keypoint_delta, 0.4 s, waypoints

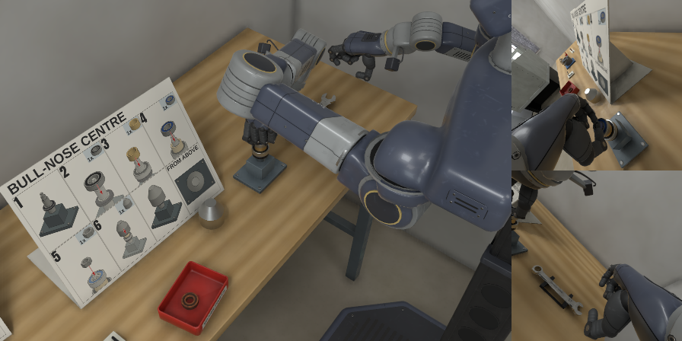R 226 925 1157, -21 96 18, -86 -27 44, 28, tips 16 17 107, 16 77 107, 6 43 74, -10 40 66, -21 39 60. L 14 961 952, 0 100 0, 73 0 68, 4, tips 20 -33 106, 18 -60 109, 6 -44 69, -10 -40 61, -21 -40 55. Base. Camera 1077, 0 75 67, 100 0 0

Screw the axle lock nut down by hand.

R499500500497499502505501498t500500500i500500500m500500500r500500500l500500500 L497500500503501487499501514t501478486i506524483m500500496r500499497l500500497 B500500500
